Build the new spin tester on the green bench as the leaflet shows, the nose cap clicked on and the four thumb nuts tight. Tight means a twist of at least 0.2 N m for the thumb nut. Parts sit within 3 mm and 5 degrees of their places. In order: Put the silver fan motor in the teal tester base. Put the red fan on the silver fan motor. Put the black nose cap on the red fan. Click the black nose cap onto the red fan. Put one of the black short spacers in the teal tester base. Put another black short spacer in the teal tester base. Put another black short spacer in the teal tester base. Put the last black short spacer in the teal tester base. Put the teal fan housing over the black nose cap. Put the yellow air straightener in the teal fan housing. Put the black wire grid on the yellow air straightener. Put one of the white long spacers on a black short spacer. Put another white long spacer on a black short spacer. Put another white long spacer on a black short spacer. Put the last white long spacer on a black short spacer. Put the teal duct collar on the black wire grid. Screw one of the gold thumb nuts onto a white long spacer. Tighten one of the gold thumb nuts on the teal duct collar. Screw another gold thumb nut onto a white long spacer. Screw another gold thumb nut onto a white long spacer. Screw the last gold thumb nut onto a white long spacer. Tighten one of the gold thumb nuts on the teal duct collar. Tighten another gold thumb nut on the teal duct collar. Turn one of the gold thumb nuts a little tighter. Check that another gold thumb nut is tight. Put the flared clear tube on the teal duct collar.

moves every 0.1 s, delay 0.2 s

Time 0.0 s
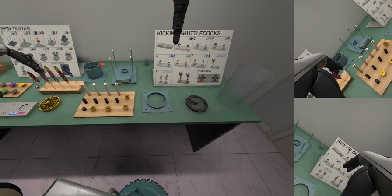C549 R520519329500600500519500598096t515488623i521606624m504606625e573510283 L405544306500600500481500402096t515512623i521394624m504394625e369554254 E512549

hold
B504502500
B513507500
B525514500
B537520500
B545525500
B550528500
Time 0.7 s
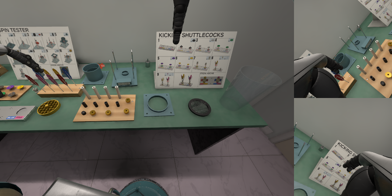C549 R520519329500600500519500598096t515488623i521606624m504606625e574510281 L405544306500600500481500402096t515512623i521394624m504394625e370554252 E512549

B551528500
B549527500
B544524500
B535520500
B524514500
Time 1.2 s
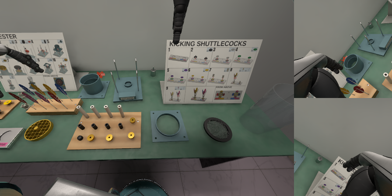C550 R520519329500600500519500598096t515488623i521606624m504606625e574510280 L405544306500600500481500402096t515512623i521394624m504394625e370554251 E512549

B512507500
hold
hold
hold
hold
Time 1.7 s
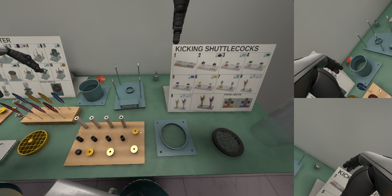C549 R520519329500600500519500598096t515488623i521606624m504606625e573510283 L405544306500600500481500402096t515512623i521394624m504394625e369554254 E512549

hold
hold
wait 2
L501500501
L503500502500501499500
L505500504500502499500e501500504
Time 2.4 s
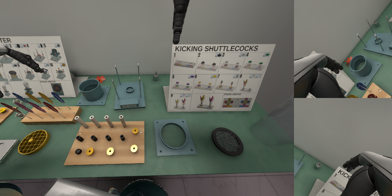C549 R520519329500600500519500598096t515488623i521606624m504606625e573510283 L405544306500600500481500402096t515512623i521394624m504394625e369554254 E512549

L506500505500503499500
L508500506500503499500e502500508
L511500507500503498500
L513499509501504498500e503500510
L514499509501505498500e504500512
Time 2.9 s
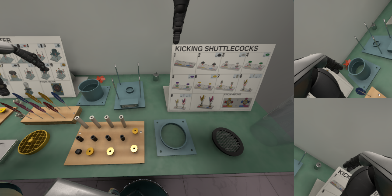C549 R520518329500600500519500598096t515488623i521606624m504606625e573510283 L408544309502600500477500403096t515512623i521394624m504394625e370553256 E512549

L515499510500506498500e504499513
L517499511500506498500e504497513
L519498511501506498500e504496513
L520497510501506498500e504495513
L520497511500506498500e505494514
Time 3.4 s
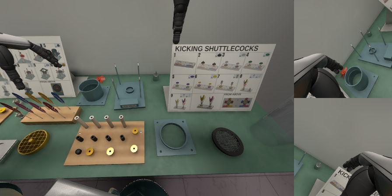C549 R520518329500600500519500598096t515488623i521606624m504606625e573510283 L417543314505600500467502406096t515512623i521394624m504394625e371552262 E512549

L520497511500506498500e505493514
L521497510501506499500e505492514
L521497510501505500500
L521496510500505500500e505488512
L519497509500505500500e505488511
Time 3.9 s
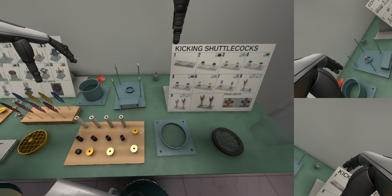C549 R520518329500600500519500598096t515488623i521606624m504606625e573510283 L427542319507600500457503410096t515512623i521394624m504394625e373548269 E512549

L518497509500504500500e503487509
L517498510500503500500e502486508
L515497509501503501500e502484506
L513498508e502484504
L511499507500502501500e501484502
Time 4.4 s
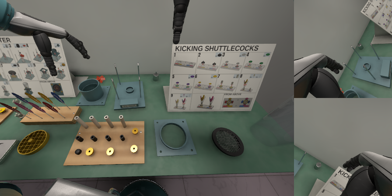C549 R520519329500600500519500598096t515488623i521606624m504606625e573510283 L436540324506600499451502413096t515512623i521394624m504394625e376541275 E512549

L508499508500501501500e501484501
L506499508500500501500e500484499
L504500507501499501500e500486499
L503500507501499501500e500486498
L501500508500498501500e499487498
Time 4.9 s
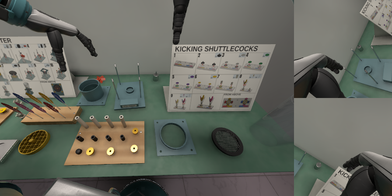C549 R520519329500600500519500598096t515488623i521606624m504606625e573510283 L442540329503600499449500414096t515512623i521394624m504394625e377533277 E512549

L500499507500498501500e500487498
L498501506500498501500e499490497
Re502498499 L498500506501498501500e499490496
Re501499500 L496500505501498501500e499491495
L496501505500498500500
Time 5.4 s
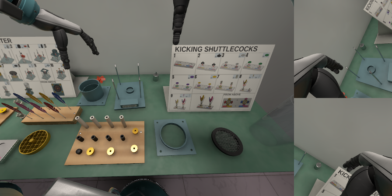C549 R520519329500600500519500598096t515488623i521606624m504606625e573510283 L442540333501600499452500412096t515512623i521394624m504394625e377527276 E512549

L496500505500498500500e500494496
L497500503500498500500
L497500503500498500500e499494496
L497501503
L498500502501499500500
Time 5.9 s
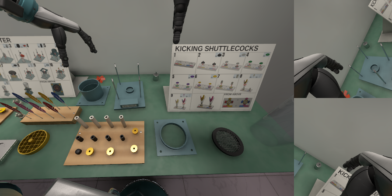C549 R520518329500600500519500598096t515488623i521606624m504606625e573509283 L440540335500600500455500411096t515512623i521394624m504394625e376522274 E512549

L499501501
hold
hold
R500501496500497500500 L507501504t500499500i500501500m500501500
R500502492500494500500 L515502509500501500500t500494501i500506501m500507500e509492511
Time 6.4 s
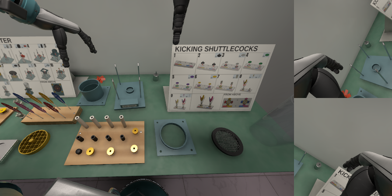C549 R520519329500600500519500598096t515488623i521606624m504606625e573509283 L439540336500600500456500410096t515512623i521394624m504394625e376522273 E512549

R501503488500491500500e514499496 L525504515500502501500t500489501i500511501m500512500
R501503485500489500500e519496493 L532504519500503500500t500485501i500514501m500512500
R501503482500486500500e523496491 L538506522500504500500t500487500i500512500m500512500
R501505480500483500500e523497491 L542509525500504500500t500498500i500499500m500501500
R501505479499483500500e523498490 L544509527500504500500t500490500i500506500m500505500
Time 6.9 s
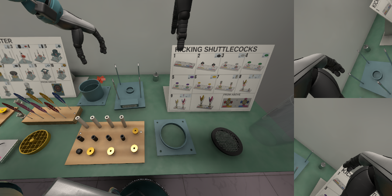C549 R521521323500600500505500600096t515488623i521606624m504606625e579510282 L450542343500600500453500412076t515498625i521409626m504407625e381518281 E512549

R501505477499483500500e523498489 L544508526501504500500t500496500i500502500m500502500
R501504477500482501500e522498489 L544507526501504499500t500496500m500505500
R501505477500482501500 L544509526501504499500t500497500i500501500m500502500
R501506479499483500500 L545509527501504500500t501484498i500510499m500506499e542497523
R501505478499483500500 L545507526501504500500t500501500i500501500m500502500
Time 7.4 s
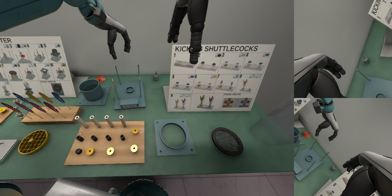C549 R521522312500600501473499596096t515488623i521606624m504606625e591508276 L473546357500600499447499415063t515491625i521413626m504413625e399514296 E512549

R501505477499483500500 L545507525501504500500i500499500m500501500
R501505478499483500500 L545508526501504499500i500497500
R500505479499483500500 L544509527501504499500
R500504480500484500500 L542510526501504500500t500501500
R500504482500486500500 L537513522501504500500
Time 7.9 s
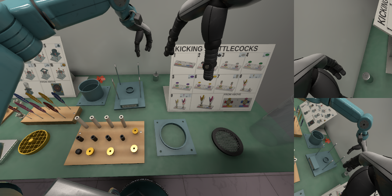C549 R522525300500600500445500583096t515488623i521606624m504606625e598513274 L497551371500600499440499420059t515490625i521416625m504416625e423515307 E512549

R501504485499488500500 L529517517501503500500
R500503489499491500500 L519521512
R500501493500495500500 L512524508501501499500
R500500496500497500500 L506528505e505512502
L503531503
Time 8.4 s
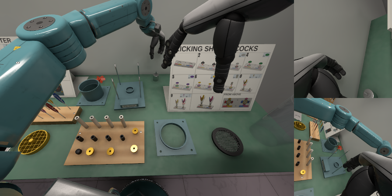C549 R522527292500600500428500569096t515488623i521606624m504606625e601518274 L512559380499600500436499423060t515491625i521416625m504416625e447521311 E512549

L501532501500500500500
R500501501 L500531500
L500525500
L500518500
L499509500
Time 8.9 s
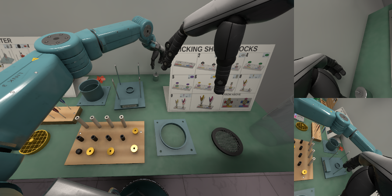C549 R522528292500600500426500568096t515488623i521606624m504606625e601518274 L514576381500600500436500423060t515491625i521416625m504416625e448529312 E512549

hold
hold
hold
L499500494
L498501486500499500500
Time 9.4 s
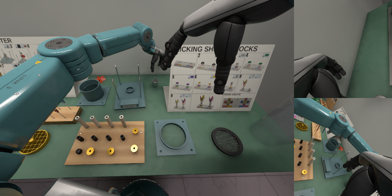C549 R522528292500600500427500568096t515488623i521606624m504606625e601518274 L513579381500600500436500423060t515491625i521416625m504416625e447531312 E512549

L497500478e477490501
L497500474500498500500
L496502475
L496504478499499500500
L498509486499499500500
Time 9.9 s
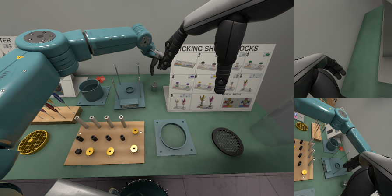C549 R522527291500600500426500568096t515488623i521606624m504606625e601518274 L512579372500600501438500422060t515491625i521416625m504416625e438527312 E512549

L500514493
L500518498
L500518499
L500518500
L500519499e502506500
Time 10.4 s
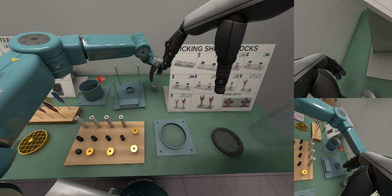C549 R522527291500600500427500568096t515488623i521606624m504606625e601518274 L512585366500600500439500421060t515491625i521416625m504416625e433529312 E512549

L500516500
L500517499
Lt502498500
hold
hold
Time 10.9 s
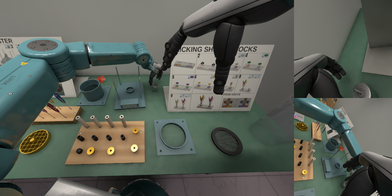C549 R522528292500600500426500568096t515488623i521606624m504606625e601518274 L512594366499600499438499421061t514492624i521416625m504416625e434532312 E512549

hold
L500500501
L498500499500501500500
L494497494500502500500
L492495491500503500500
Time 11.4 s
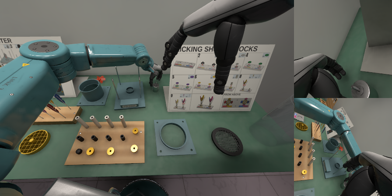C549 R522528292500600500427500568096t515488623i521606624m504606625e601518274 L512594366500600500438500421060t515490624i521416625m504416625e434533312 E512549

L492496491500504500500
L494497491500504500500
L496498491500504500500
L500500492500504500500
L503502492500504500500
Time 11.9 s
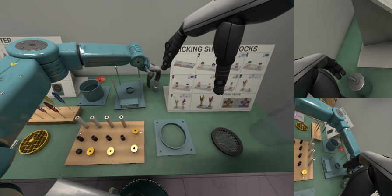C549 R522528292500600500426500568096t515488623i521606624m504606625e601518274 L508592362500600500434500425060t515490624i521416625m504416625e428532311 E512549

L506503492500504500500
L507502492500504500500
L507502492499505500500
L506502493500504500500
L504502496500503500500
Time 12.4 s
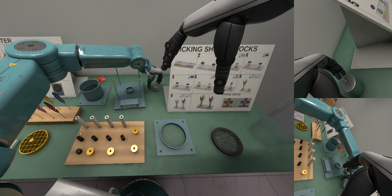C549 R522528292500600500427500568096t515488623i521606624m504606625e601518274 L510593358500600500428500430060t515490624i521416625m504416625e427532311 E512549

L502501498
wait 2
Lt500497500i500503500m500503500
Lt500495500i500505500m500505500
Lt500495500i500505500m500505500
Lt500496500i500505500m500505500
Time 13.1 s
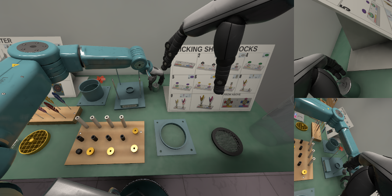C549 R522528292500600500427500568096t515488623i521606624m504606625e601518274 L512594356500600500426500433058t515490624i521416625m504416625e428533311 E512549

Lt500496500i500505500m500505500
Lt500496500i500505500m500505500
Lt500496500i500505500m500505500
Lt499496500i500505500m500505500
Lt499496500i500505500m500505500
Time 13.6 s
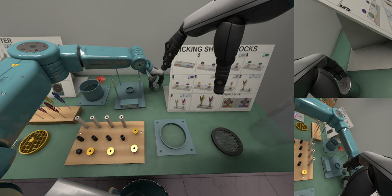C549 R522528292500600500427500568096t515488623i521606624m504606625e601518274 L512594356500600500426500433045t516484624i521424625m504424625e428533311 E512549

Lt500496500i500505500m500505500
Lt500496500i500499500m500505500
Lt500499500i500501500m499500500
Lt501492499i500506499m500501499
Lt501486497i500510498m500504498
Lt501486497
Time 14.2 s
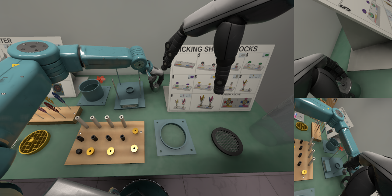C549 R522528292500600500427500568096t515488623i521606624m504606625e601518274 L512594356500600500426500433034t515479625i521429626m504431626e428533311 E512549

Lt501485497i499510498m500506499
Li499511498
Lt501485497
Lt501484496i500511497
hold
L500497500500501500500t501483496i499511497m501505498
L500491500500504500500
L501485500500506500500t502482496i499512497
L500481500500507500500m500506498
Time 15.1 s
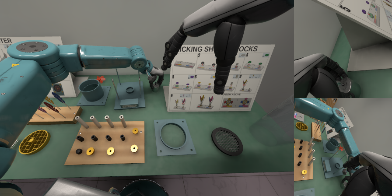C549 R522528292500600500427500568096t515488623i521606624m504606625e601518274 L512593356500600500425500434031t515478624i521431626m504432625e428533311 E512549

L500481500500507500500t502481495e498491500
L499482500500508500500t502480495i499513496
L497485500500508500500
L495486499500509500500
L492490498500510500500
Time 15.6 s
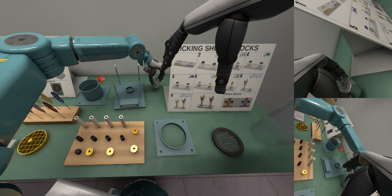C550 R522527291500600500427500568096t515488623i521606624m504606625e601518273 L511583356500600500417500445031t515477624i521431625m504432625e427529311 E512549

L489493499500512500500
L486495499500513500500
L485496498500513500500
L484496498499513500500
L484496498499513500500
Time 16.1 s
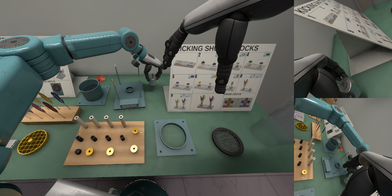C549 R522527291500600500426500568096t515488623i521606624m504606625e601518273 L506579355500600501407500463031t515477624i521431625m504432625e423530310 E512549

L482496499500512500500
L478496498500510500500e486499495
L472498497500506500500
L466499495
L463500495500501501500
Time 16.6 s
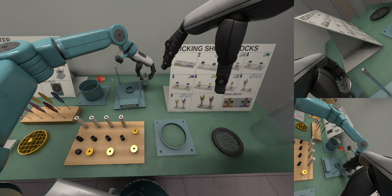C549 R522527291500600500427500568096t515488623i521606624m504606625e601518274 L496577354500600500401500483031t515477624i521431625m504432625e417532309 E512549

L463499495
L468501495
L476503497
L485505498
L492507499
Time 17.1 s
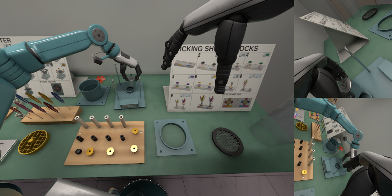C549 R522527291500600500426500568096t515488623i521606624m504606625e601518274 L478578352500600501401500485031t515477624i521431625m504432625e403534302 E512549

L496509500
L498511500
L499512500e499502499
L500512499
L500508499
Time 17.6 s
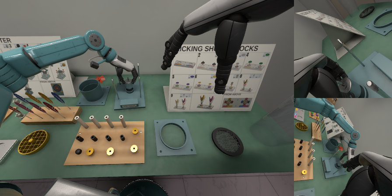C549 R522527291500600500427500568096t515488623i521606624m504606625e601518274 L474583351500600500401500485031t515477624i521431625m504432625e400536300 E512549

hold
hold
Lt501480495m501507498
hold
L500500501
L500501501
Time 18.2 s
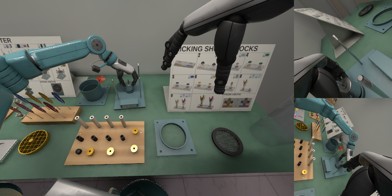C549 R522527291500600500427500568096t515488623i521606624m504606625e601518274 L474586351500600500401500485031t515477624i521431625m504432625e400537300 E512549

L500502501500500499500
L499502501
L499502501
L499502501
L500503501
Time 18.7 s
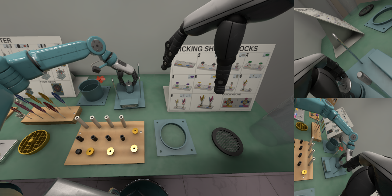C549 R522527291500600500427500568096t515488623i521606624m504606625e601518274 L474586351500600500401501485031t515477624i521431625m504432625e400538300 E512549

L500504500
L500504500
L500504500
L501504500
L500504500
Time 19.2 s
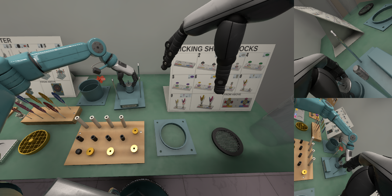C549 R522527291500600500427500568096t515488623i521606624m504606625e601518274 L474588352500600500401500485031t515477624i521431625m504432625e400538300 E512549

L500503500
hold
hold
L500502500499500500500t501485497i499510498m500505498
Lt500495499i500503499m500502499
Lt500501500i500499500m500499500
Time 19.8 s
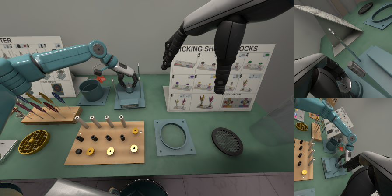C549 R522527292500600500427500568096t515488623i521606624m504606625e601518274 L474590352501600500401501485030t515477624i521431625m504432625e400539300 E512549

Lt500501500i500499500m500499500
Lt500502500i500498500m500498500
Lt500502500i500498500m500497500
Lt500505500i500494500m500493500
Lt500505500i500493500m500492500
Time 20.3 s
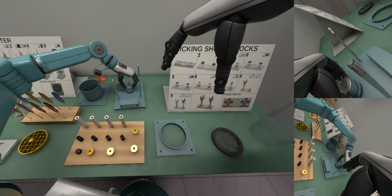C549 R522527292500600500427500568096t515488623i521606624m504606625e601518274 L474590352500600500401500485035t515480624i521429626m504430625e400539301 E512549

hold
hold
hold
Lt501500500
hold
hold
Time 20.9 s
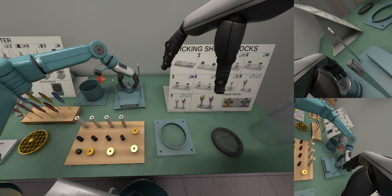C549 R522527291500600500427500568096t515488623i521606624m504606625e601518274 L474590352501600500401500485048t514485624i521422625m504422625e400539301 E512549

hold
L500491500
L500481500
L500473500
L500469500e499484500
L500466500
L499465499
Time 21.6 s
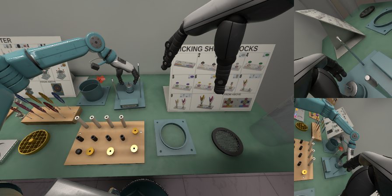C549 R522527291500600500427500568096t515488623i521606624m504606625e601518274 L474582352501600500401501485048t515485624i521422625m504422625e400537301 E512549

L498468499500498500500
L497473500500496500500
L493480501500493500500
L490485501500489500500
L486489500500486500500
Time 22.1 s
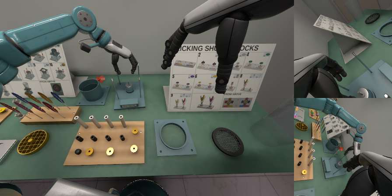C549 R522527291500600500427500568096t515488623i521606624m504606625e601518274 L473565351501600500402501481048t515485624i521422625m504422625e400529300 E512549

L484492500500483500500
L483494500500482500500e484493486
L484495499500482500500
L484494499500482500500
L483496499500482500500
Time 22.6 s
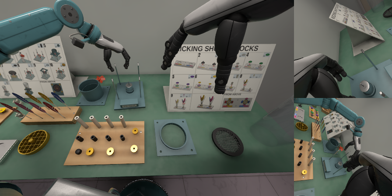C550 R522528292500600500426500568096t515488623i521606624m504606625e601518274 L465561352501600500411501454048t515485624i521422625m504422625e393527295 E512549

L483495500500482500500
L483494500500482500500
L483494500500482501500
L483494500500482501500
L483495500500482500500
